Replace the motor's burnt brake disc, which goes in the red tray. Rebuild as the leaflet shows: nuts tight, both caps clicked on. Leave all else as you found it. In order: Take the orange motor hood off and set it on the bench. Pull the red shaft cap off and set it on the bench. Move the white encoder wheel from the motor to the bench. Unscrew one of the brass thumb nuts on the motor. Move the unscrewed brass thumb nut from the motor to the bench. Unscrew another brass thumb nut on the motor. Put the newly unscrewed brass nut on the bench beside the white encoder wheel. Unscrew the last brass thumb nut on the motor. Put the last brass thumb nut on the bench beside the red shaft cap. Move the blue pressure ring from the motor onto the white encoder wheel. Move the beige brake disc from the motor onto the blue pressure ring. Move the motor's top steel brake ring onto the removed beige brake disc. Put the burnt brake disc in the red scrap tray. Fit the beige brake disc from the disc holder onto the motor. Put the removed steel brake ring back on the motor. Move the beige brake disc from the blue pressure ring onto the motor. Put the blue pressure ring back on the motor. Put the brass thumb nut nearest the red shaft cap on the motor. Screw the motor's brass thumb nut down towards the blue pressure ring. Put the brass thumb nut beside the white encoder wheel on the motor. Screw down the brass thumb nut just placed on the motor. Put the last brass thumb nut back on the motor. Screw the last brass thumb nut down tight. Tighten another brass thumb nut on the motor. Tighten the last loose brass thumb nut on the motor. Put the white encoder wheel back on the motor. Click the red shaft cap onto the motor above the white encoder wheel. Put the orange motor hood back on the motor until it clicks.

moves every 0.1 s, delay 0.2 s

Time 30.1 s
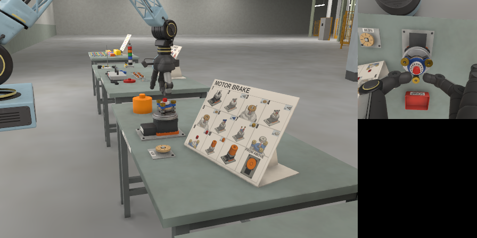C516 R484573598500600500471500596023t500475658i530625657m500522660r470625657e423429534

R500515498
R500505500
hold
hold
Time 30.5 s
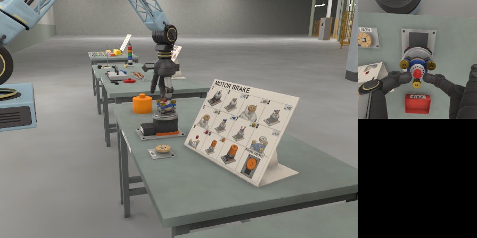C516 R485578598500600499472500596023t500475658i530625657m500522660r470625657e425431535

Rt500502500m500498500
Rt500505500m500495500
hold
Rt500504500m500495500
